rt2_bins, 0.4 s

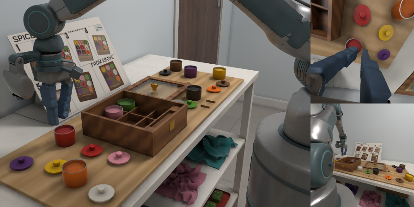R 528 450 896, -2 5 -100, -22 97 6, 13. Base. Camera -175 806 1270, 63 -66 -41, -72 -69 0

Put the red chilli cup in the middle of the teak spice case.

0 128 129 122 128 128 128 218 128 128 128
